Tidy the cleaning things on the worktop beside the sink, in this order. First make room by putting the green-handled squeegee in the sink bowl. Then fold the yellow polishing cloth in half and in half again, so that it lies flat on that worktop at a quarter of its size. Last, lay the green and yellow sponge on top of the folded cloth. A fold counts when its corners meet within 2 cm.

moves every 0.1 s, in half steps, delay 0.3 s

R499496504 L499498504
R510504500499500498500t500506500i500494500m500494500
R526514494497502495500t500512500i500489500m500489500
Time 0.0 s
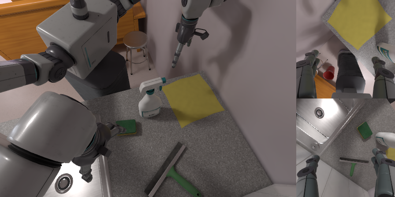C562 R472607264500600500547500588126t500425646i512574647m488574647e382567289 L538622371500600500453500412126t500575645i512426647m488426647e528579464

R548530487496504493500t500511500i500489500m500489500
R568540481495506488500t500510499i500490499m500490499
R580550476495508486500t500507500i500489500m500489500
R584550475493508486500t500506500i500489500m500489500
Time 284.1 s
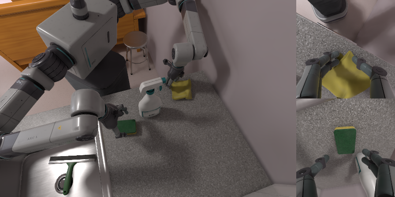C562 R475651298532595507490496599081t500450645i512549647m488548647e368618271 L535669363499600507574496567030t500524645i512477647m488477647e535596452

L498500501502500499500
L498500501503500497500
L500500502
hold
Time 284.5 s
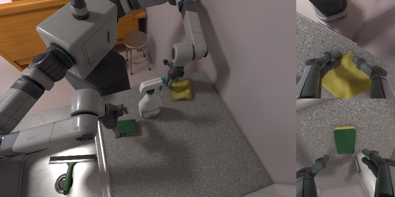C562 R475651298532595507490496599081t500450645i512549647m488548647e368618271 L535669363499600507573496568030t500524645i512477647m488477646e535596452

hold
hold
L499502504500500502500
Lm500499501
hold
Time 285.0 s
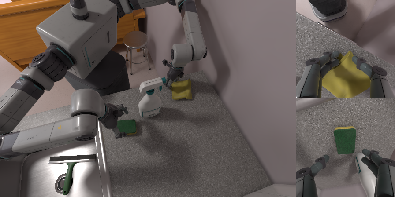C562 R475651298532595507490496599081t500450645i512549647m488548647e368618271 L535669363501600507573495568030t500524645i512477647m488478646e535596452

hold
Li500505500m500504501
Lm500505501
Li500505500
Li500506500m500505500
Li500504500
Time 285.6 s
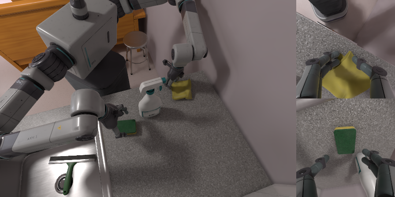C562 R475651298532595507490496599081t500450645i512549647m488548647e368618271 L535669363500600507573496568029t500524645i512478647m488478646e535596452

hold
hold
hold
hold
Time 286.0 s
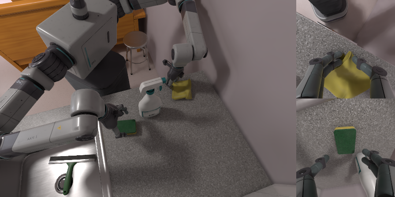C562 R475651298532595507490496599081t500450645i512549647m488548647e368618271 L535670363500600507573495568022t500524645i512485647m488485646e535596452

L500502502502500499500
L500502502503500497500
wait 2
Li500506499m500506499
Li500507498
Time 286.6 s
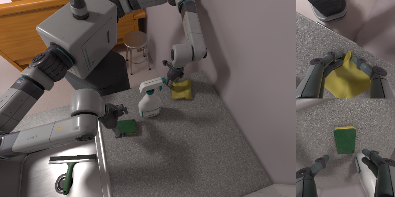C562 R475651298532595507490496599081t500450645i512549647m488548647e368618271 L535670362501600508573494568022t500524645i512485647m488486646e535596451

Li500507498m500506499
Li500507498m500506499
L499500504
hold
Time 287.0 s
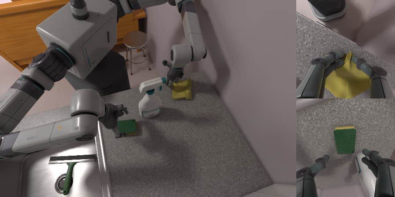C562 R475651298532595507490496599081t500450645i512549647m488548647e368618271 L535670363501600508573493568017t500524645i512490646m488490645e534596451

hold
hold
hold
L499494504
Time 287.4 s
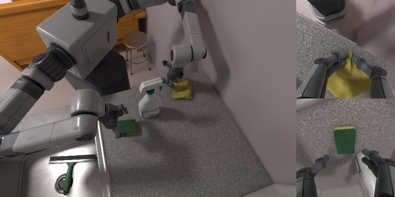C562 R475651298532595507490496599081t500450645i512549647m488548647e368618271 L535670363501600509573493568012t500524645i512496644m488495645e534596451

L499488504
L497478503
L495470503
L496462501
L496462501
L498474501
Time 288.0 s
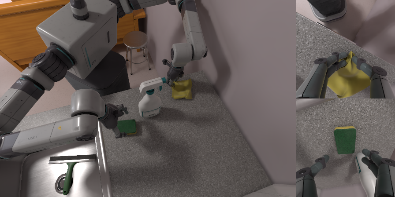C562 R475651298532595507490496599081t500450645i512549647m488548647e368618271 L535667363501600509573493568012t500524645i512496644m488495644e534595451

hold
hold
hold
hold
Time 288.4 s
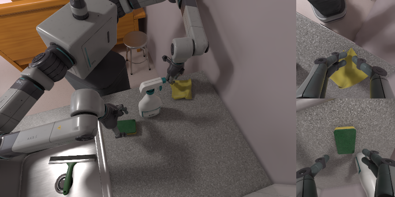C562 R475651298532595507490496599081t500450645i512549647m488548647e368618271 L534662362501600508573493568012t500524645i512496644m488495644e533593452

Lt500495501i500494501m500495501
hold
Lt500494501i500494501m500494501
Lt500492500i500493502m500494501
Lt500493499i500493501m500494500
Li500493501m500494501
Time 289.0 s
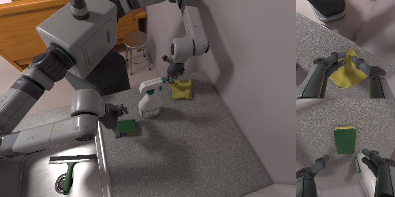C562 R475651298532595507490496599081t500450645i512549647m488548647e368618271 L534662362501600508573493568012t500520646i512491645m488492645e533593452

Li500494501m500494501
Li500493501m500493501
Li500493501m500493501
Li500493500m500493500
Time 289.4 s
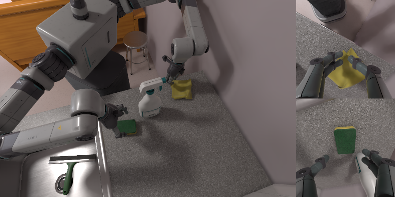C562 R475651298532595507490496599081t500450645i512549647m488548647e368618271 L534662362501600508573493568011t500513646i512485646m488486646e533593452

Li500493500m500493500
Li500493500m500493500
Li500493500m500493500
L503498505500506500500i500493500m500493500
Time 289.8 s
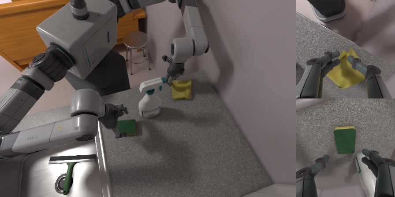C562 R475651298532595507490496599081t500450645i512549647m488548647e368618271 L534662362501600508573493568018t500513645i512477647m488478647e533593452

L505500505500512502500i500493500m500493500
L506502508500514502500i500493500m500493500
L506502508500514502500i500493500m500493500
L506502508500514502500i500494500m500493500
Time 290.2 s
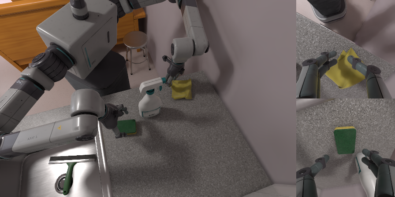C562 R475651298532595507490496599081t500450645i512549647m488548647e368618271 L535662363501600509575493566027t500513645i512468647m488469647e534593452

L507502506500516502500
L507502506498516501500
L506500508498514501500
L506500508500514502500
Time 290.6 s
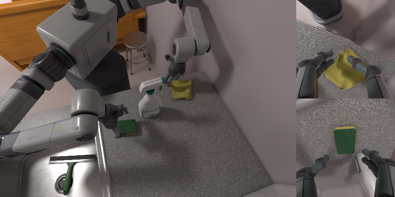C562 R475651298532595507490496599081t500450645i512549647m488548647e368618271 L536663364500600508581495559034t500513645i512462647m488462647e534594453

L506500508500516500500
L507502506500516500500
L506502508500514502500
L506502508500514502500
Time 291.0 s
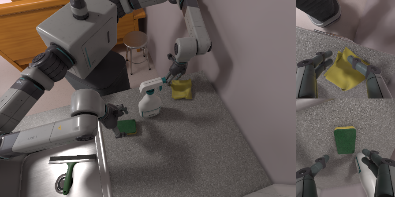C562 R475651298532595507490496599081t500450645i512549647m488548647e368618271 L538664364500600508587496550036t500513645i512460647m488460647e535595454

L506502508500514502500
L506502508500516502500
L508502508500516502500
L509500506500516502500
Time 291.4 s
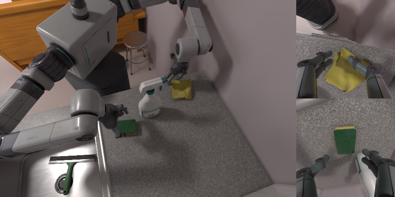C562 R475651298532595507490496599081t500450645i512549647m488548647e368618271 L539664365500600508591497540036t500513645i512460647m488460647e535596455

L507502506500514502500
L506502508498514501500
L506502508498514501500
L506500508500514502500
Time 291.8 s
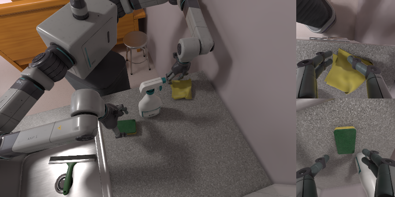C562 R475651298532595507490496599081t500450645i512549647m488548647e368618271 L541665366499600507596499528036t500513645i512460647m488460647e536598456

L505500505500512502500
L503500505500508500500
hold
hold
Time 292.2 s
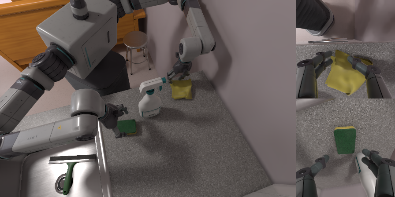C562 R475651298532595507490496599081t500450645i512549647m488548647e368618271 L543666367498600507598500519036t500513645i512460647m488460647e536599457

hold
L498500500500502502500
L499504496501506502500
L499508496501506502500
L499506496501506502500
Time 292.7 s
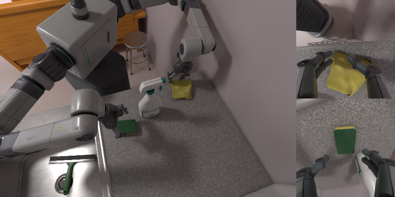C562 R475651298532595507490496599081t500450645i512549647m488548647e368618271 L543666367499600507599500516036t500513645i512460647m488460647e536599457

L500502500
L500498502500502500500
L499498504
hold
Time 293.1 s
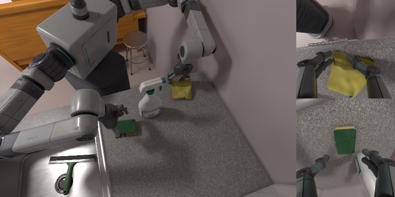C562 R475651298532595507490496599081t500450645i512549647m488548647e368618271 L543668366497600508599502512036t500513645i512460647m488460647e537600455

hold
L500500502
L501502504
L499504504
L499502504
hold
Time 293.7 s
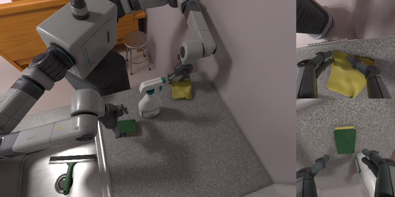C562 R475651298532595507490496599081t500450645i512549647m488548647e368618271 L543669366497600508599502512036t500513645i512460647m488460647e537601455

L500500502
L500502502
hold
hold
hold
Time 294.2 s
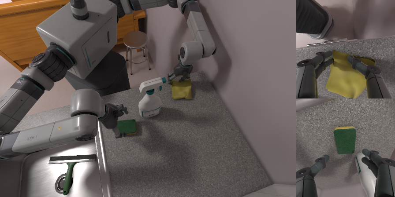C562 R475651298532595507490496599081t500450645i512549647m488548647e368618271 L543669366497600508599502512035t500512645i512460647m488460647e537601455

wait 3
L497500503499500498500
L497502503499500496500
hold
L500500502500500498500
hold
hold
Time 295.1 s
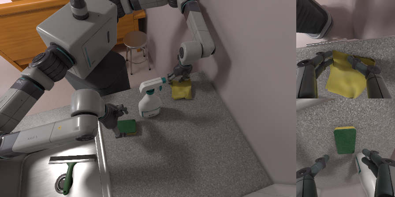C562 R475651298532595507490496599081t500450645i512549647m488548647e368618271 L543670366499600508599500512035t500512645i512460647m488460647e537601455

L499502504
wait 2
L500502502508500500500
L500502500516498500500
L498502500515498499500
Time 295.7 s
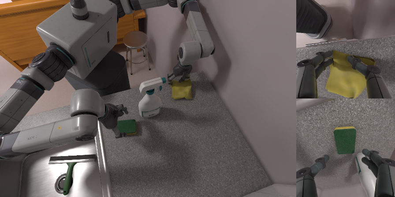C562 R475651298532595507490496599081t500450645i512549647m488548647e368618271 L543670366500600508599499512035t500512645i512460647m488460647e537601455

Lm500499500
Lm500498500
Lm500497500
Lm500496501
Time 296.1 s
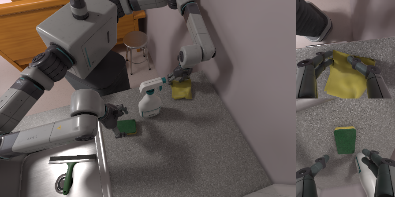C562 R475651298532595507490496599081t500450645i512549647m488548647e368618271 L543669366499599516599499512035t500512645i512460647m488460646e536600450

Lm500497501
Lm500498501
hold
Lm500506501
hold
hold
L501504504
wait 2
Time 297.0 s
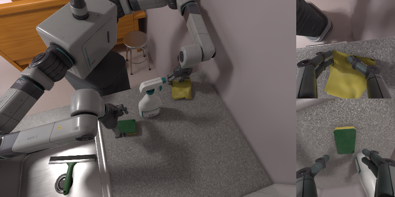C562 R475651298532595507490496599081t500450645i512549647m488548647e368618271 L543669366499599516599499512035t500512645i512460647m488461647e536600450

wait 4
L503506505499500498500
L505506505495500497500
hold
L503506505
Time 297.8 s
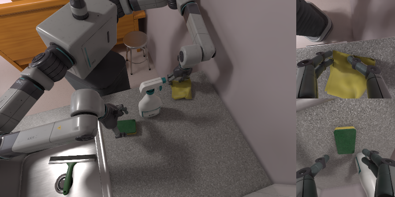C562 R475651298532595507490496599081t500450645i512549647m488548647e368618271 L543669366499599515599499512035t500512645i512460647m488461647e536600451

hold
hold
hold
hold
hold
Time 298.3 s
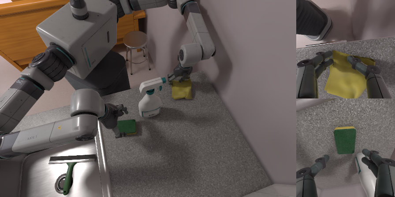C562 R475651298532595507490496599081t500450645i512549647m488548647e368618271 L543669366499599513599499512034t500512645i512460647m488461647e536600452

L503506505500500500500
L503504505
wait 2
Lm500504501
Lm500505501
hold
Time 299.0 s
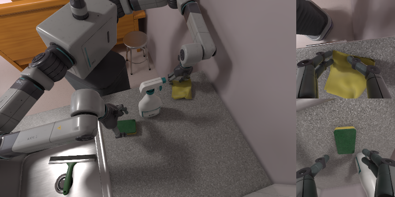C562 R475651298532595507490496599081t500450645i512549647m488548647e368618271 L544669366498599512599500512033t500512645i512460647m488463647e536601452

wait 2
L501504504501500502500
Lm500504500
L501504504501500502500m500504500
Lm500504500
Lm500505500
hold
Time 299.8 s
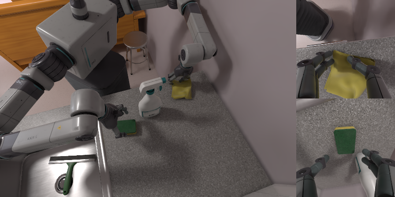C562 R475651298532595507490496599081t500450645i512549647m488548647e368618271 L544669366497599513599502512033t500512645i512460647m488464648e536601452

hold
Lm500505501
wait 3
L503504505500500500500m500504500
L503504505500500502500
hold
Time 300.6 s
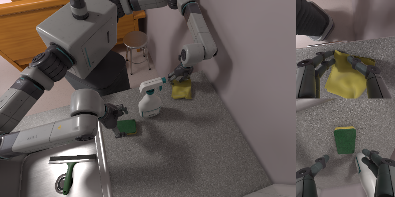C562 R475651298532595507490496599081t500450645i512549647m488548647e368618271 L543669366496599513599503512032t500512645i512460647m488467649e536601452

Lm500505500
hold
hold
Lm500505500
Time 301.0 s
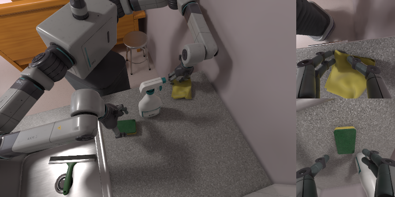C562 R475651298532595507490496599081t500450645i512549647m488548647e368618271 L544669366494599512599504511031t500512645i512460647m488469649e536602452

hold
Lm500505500
hold
Lm500505500
hold
Lm500505500
Lm500505500
hold
Lm500505500
Lm500510498
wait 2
Lm500505499
Lm500505499
Lm500506499
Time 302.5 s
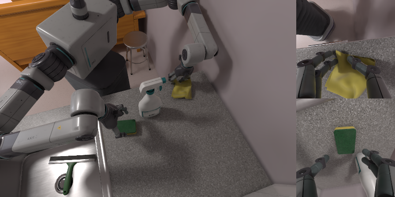C562 R475651298532595507490496599081t500450645i512549647m488548647e368618271 L544669366495599512599504512026t500512645i512460647m488477648e536602452

hold
Lm500505499
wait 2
L499496504
L499488504
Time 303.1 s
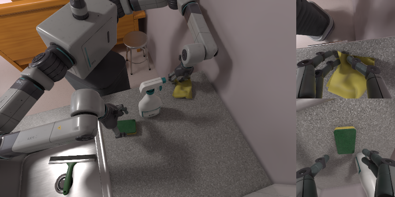C562 R475651298532595507490496599081t500450645i512549647m488548647e368618271 L544669366495599512599504512024t500511645i512460647m488481647e536602452

L500476502
L500464502
L500460502
L499466504
L499478504
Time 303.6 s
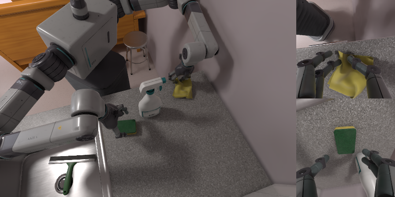C562 R475651298532595507490496599081t500450645i512549647m488548647e368618271 L544666366495599513599504512024t500512645i512460647m488484646e536600452

hold
hold
hold
hold
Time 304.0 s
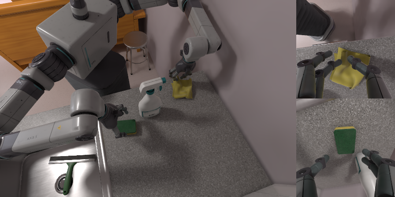C562 R475651298532595507490496599081t500450645i512549647m488548647e368618271 L544661366495599512599504512024t500512645i512460647m488484646e536598453

hold
Lt500498500i500494499
Lt500497500i500490500m500493501
Lt500497500i500490500m500490502
Li500492500
Li500494500m500490502
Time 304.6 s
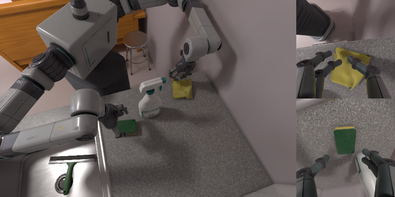C562 R475651298532595507490496599081t500450645i512549647m488548647e368618271 L544661366495599513599504512025t500511645i512455647m488483646e536598453

Lm500490501
Lm500490501
Lm500491501
Lm500491500
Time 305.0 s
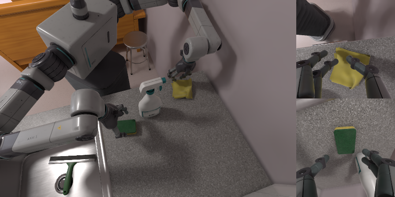C562 R475651298532595507490496599081t500450645i512549647m488548647e368618271 L544661366495599513599504512033t500509645i512447647m488471649e536598453

Lm500492500
Lm500493499
Lm500493499
L500496502m500493499
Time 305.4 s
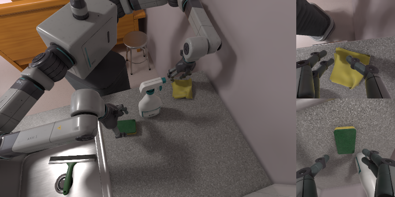C562 R475651298532595507490496599081t500450645i512549647m488548647e368618271 L544661366495599513599504512039t500509645i512446647m488461649e536598453

L499496498498508500500m500493499
L498498491496516501500m500493499
L497500485494524501500m500493498
L496498483491530502500
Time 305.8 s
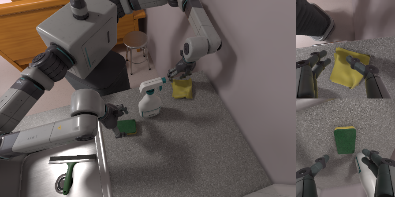C562 R475651298532595507490496599081t500450645i512549647m488548647e368618271 L544661366495599512599504510043t500509645i512446647m488453648e536598452

L496496481489532502500m500497499
L496498481490532500500
L496500481492530500500
L496498481491532502500
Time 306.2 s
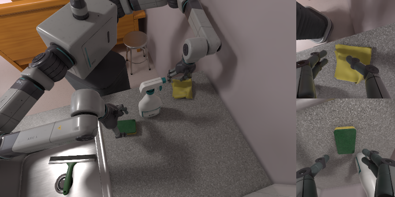C562 R475651298532595507490496599081t500450645i512549647m488548647e368618271 L543661362496600508599505490046t500509645i512446647m488446647e536600451

L498498481491532502500
L498498483492530500500
L496498483492530500500
L496498481489532502500
